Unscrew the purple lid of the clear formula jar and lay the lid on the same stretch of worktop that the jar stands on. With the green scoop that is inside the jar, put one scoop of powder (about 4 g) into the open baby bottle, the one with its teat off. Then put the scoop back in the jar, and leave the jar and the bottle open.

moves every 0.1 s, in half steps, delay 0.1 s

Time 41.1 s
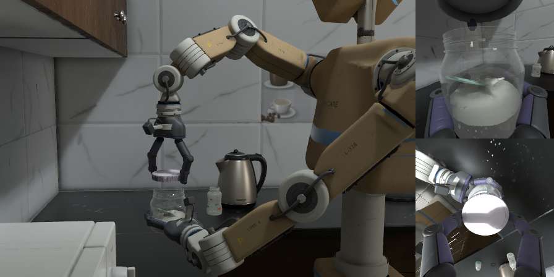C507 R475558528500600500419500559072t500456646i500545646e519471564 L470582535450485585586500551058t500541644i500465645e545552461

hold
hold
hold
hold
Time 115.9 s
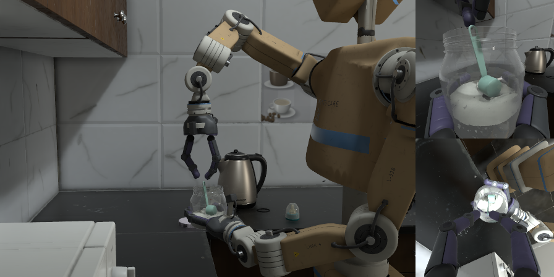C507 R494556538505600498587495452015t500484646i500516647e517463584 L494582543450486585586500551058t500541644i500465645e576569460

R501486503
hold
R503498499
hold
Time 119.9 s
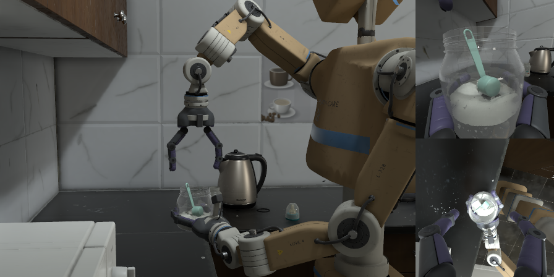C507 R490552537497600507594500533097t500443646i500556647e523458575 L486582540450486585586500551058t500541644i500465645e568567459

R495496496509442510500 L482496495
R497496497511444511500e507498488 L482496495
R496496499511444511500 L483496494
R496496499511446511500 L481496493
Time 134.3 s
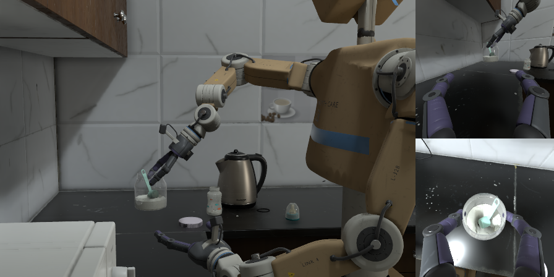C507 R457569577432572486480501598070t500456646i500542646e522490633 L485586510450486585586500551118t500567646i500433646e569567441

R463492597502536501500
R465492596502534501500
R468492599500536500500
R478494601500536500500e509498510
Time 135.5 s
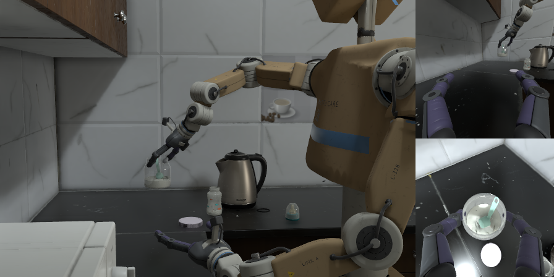C507 R457569642441572536552500585070t500456646i500542646e535492648 L485586510450486585586500551118t500567646i500433646e569567441

R545498594500534500500
R547502595501534498500
R548508591501536498500
R548518583502538501500
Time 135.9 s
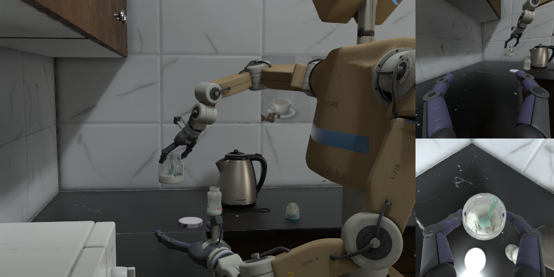C507 R466570663452572549571500570070t500456646i500542646e542494653 L485586510450486585586500551118t500567646i500433646e569567441

R547530574502538501500
R545544560502538501500
R545554550500536500500
R541558537500528500500
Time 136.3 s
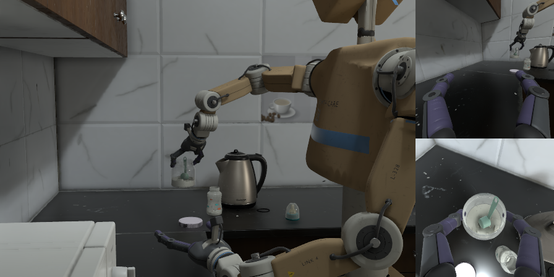C507 R476578678467572561588500548070t500456646i500542646e543498654 L485586510450486585586500551118t500567646i500433646e569567441

R539560528500520500500
R536560518
R531556510500504500500
R525546503
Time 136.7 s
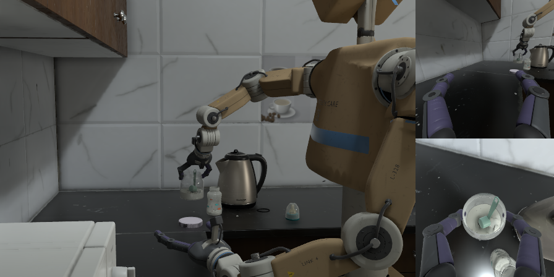C507 R483592684474572564593500537070t500456646i500542646e541503652 L485586510450486585586500551118t500567646i500433646e569567441

R517538500
R510526497
R503516497
hold
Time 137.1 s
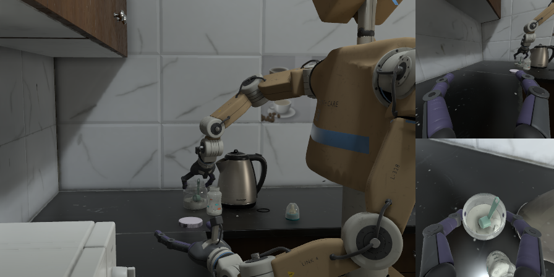C507 R486600685475572564593500536070t500456646i500542646e540507651 L485586510450486585586500551118t500567646i500433646e569567441

R503500497
hold
hold
hold
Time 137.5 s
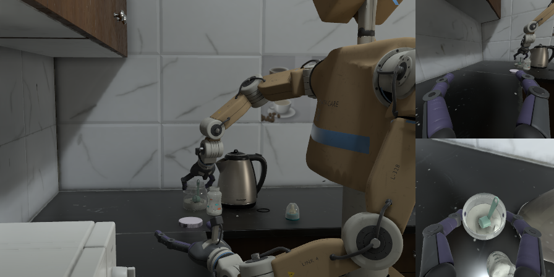C507 R486600685475572565593500536070t500456646i500542646e540508651 L485586510450486585586500551118t500567646i500433646e569567441

Rt500523496i500466492
Rt500505500i500491500
Rt500498500i500501500
Rt500497500i500503500
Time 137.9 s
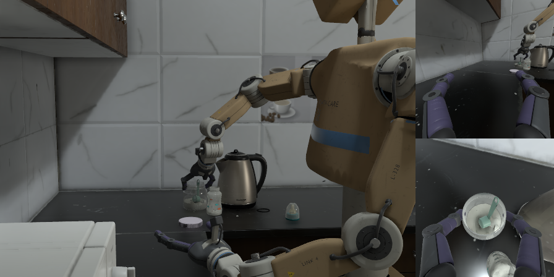C507 R486600685475572565593500536073t500454646i500544647e540508651 L485586510450486585586500551118t500567646i500433646e569567441

R503498499t500494500i500506500
Rt500487500i500515500
Rt500488500
Rt500494500i500508500
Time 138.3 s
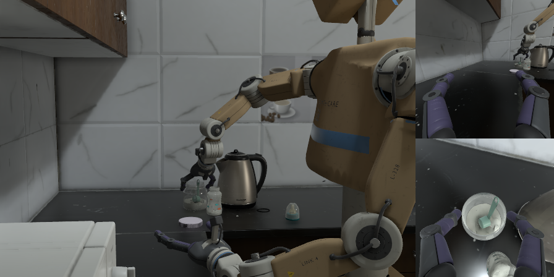C507 R486601685475572564593500537093t500444646i500554647e540508651 L485586510450486585586500551118t500567646i500433646e569567441

Rt500501500i500501500
Rt500502500
hold
hold
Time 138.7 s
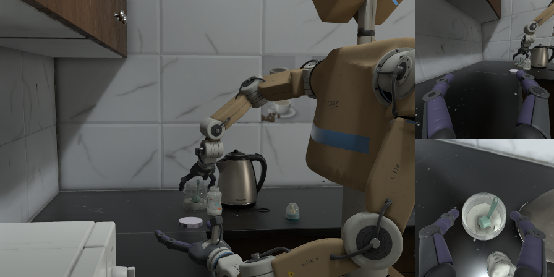C507 R486601685475572564593500537099t500442646i500558647e540508651 L485586510450486585586500551118t500567646i500433646e569567441

hold
hold
hold
R503494497
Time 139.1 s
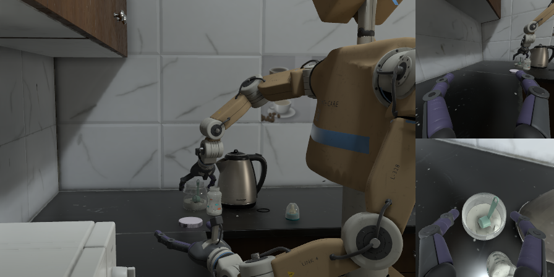C507 R486601685475572564593500537098t500442646i500558647e540508651 L485586510450486585586500551118t500567646i500433646e569567441

hold
R501496496
hold
R503496497
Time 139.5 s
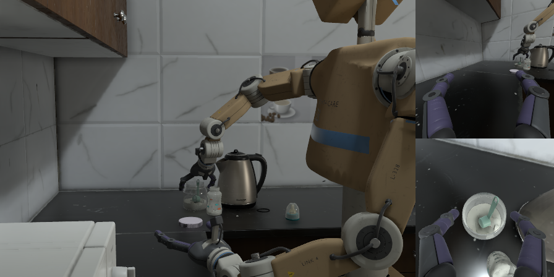C507 R486601685475572564593500537098t500442646i500558647e540508651 L485586510450486585586500551118t500567646i500433646e569567441

hold
R503494497
R508478486
R514456469
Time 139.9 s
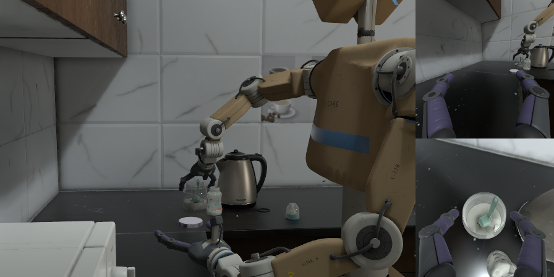C507 R486600684475572564593500537098t500442646i500558647e540508651 L485586510450486585586500551118t500567646i500433646e569567441

R514438458
R508430456
R498420454
R486410452
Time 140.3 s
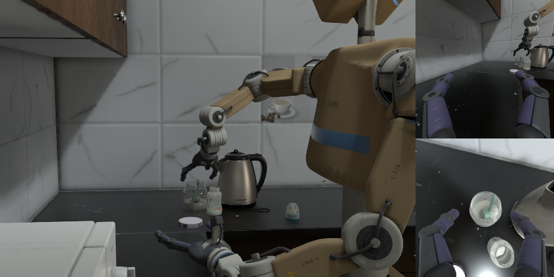C507 R488588676474572564593501537098t500442646i500557647e543503653 L486586510450486585586500551118t500567646i500433646e569567441

R477404448e458450471
R474402449e446416456
R484428468503502499500e461432463
R496464488e480468479
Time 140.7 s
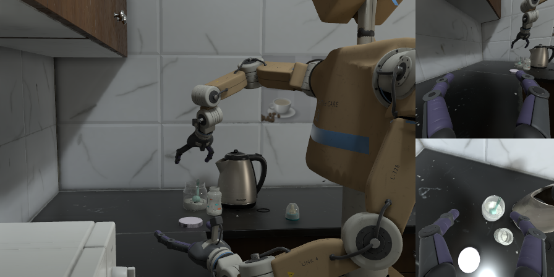C507 R483569666473572564593501537098t500442646i500557647e537492649 L485586510450486585586500551118t500567646i500433646e569567441

hold
hold
hold
hold
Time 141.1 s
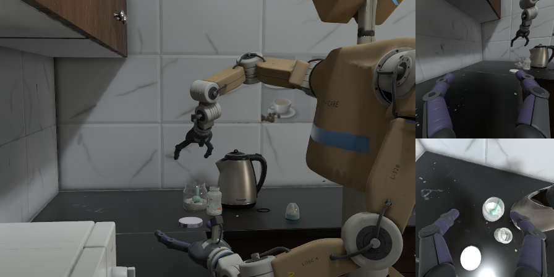C507 R483568666474572564593500537098t500442646i500557647e535488647 L485586510450486585586500551118t500567646i500433646e569567441

hold
hold
hold
hold
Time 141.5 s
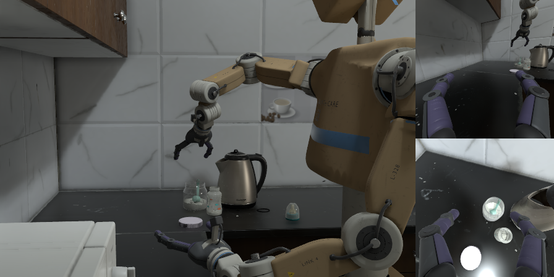C507 R483568666475572565593500537098t500442646i500557647e535488647 L485586510450486585586500551118t500567646i500433646e569567441

R503496497
hold
hold
hold
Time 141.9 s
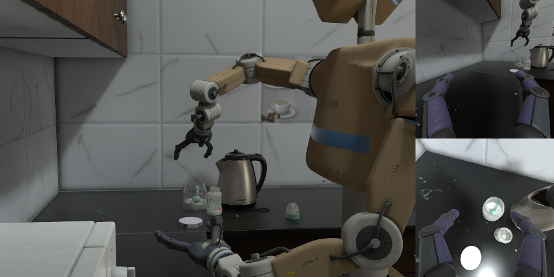C507 R483568666475572564593500537098t500442646i500557647e535488647 L485586510450486585586500551118t500567646i500433646e569567441

hold
hold
hold
hold
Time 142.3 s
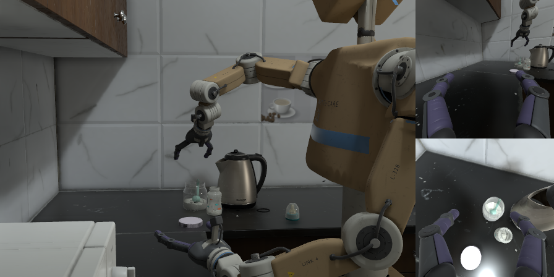C507 R483568666475572564593500537098t500442646i500557647e535488647 L485586510450486585586500551118t500567646i500433646e569567441

done
